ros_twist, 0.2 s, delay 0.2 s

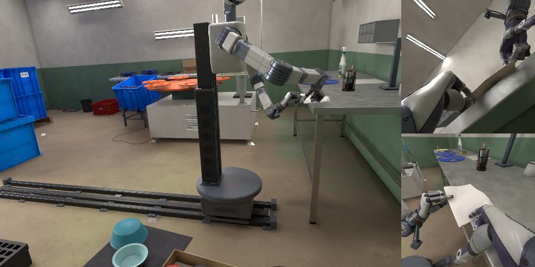R 487 5 815, -45 34 -83, 66 75 -5, 68, tips 15 -12 123, 16 98 125, 6 44 74, -10 40 67, -21 39 60. L 479 169 805, 99 10 0, -1 9 -100, 0, tips 17 -38 126, 19 -51 126, 6 -45 63, -10 -41 57, -22 -41 51. Base. Camera 302 -1618 1146, -27 91 -30, 96 26 -7

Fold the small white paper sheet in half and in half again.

right_twist: {linear: {x: 0.000, y: 0.000, z: 0.000}, angular: {x: 0.00, y: 0.00, z: 0.00}}
right_gripper: {position: 0.065}
right_thumb: {thumb_x: 0.000, thumb_y: 0.000, thumb_z: 0.000}
right_index: {index_x: 0.000, index_y: 0.000, index_z: 0.000}
right_middle: {middle_x: 0.000, middle_y: 0.000, middle_z: 0.000}
right_ring: {ring_x: 0.000, ring_y: 0.000, ring_z: 0.000}
right_little: {little_x: 0.000, little_y: 0.000, little_z: 0.000}
left_twist: {linear: {x: 0.000, y: -0.009, z: 0.016}, angular: {x: 0.73, y: 0.03, z: 0.00}}
left_gripper: {position: 0.000}
left_thumb: {thumb_x: 0.000, thumb_y: 0.000, thumb_z: 0.000}
left_index: {index_x: 0.000, index_y: 0.000, index_z: 0.000}
left_middle: {middle_x: 0.000, middle_y: 0.000, middle_z: 0.000}
left_ring: {ring_x: 0.000, ring_y: 0.000, ring_z: 0.000}
left_little: {little_x: 0.000, little_y: 0.000, little_z: 0.000}
cmd_vel: {linear: {x: 0.000, y: 0.000}, angular: {z: 0.00}}
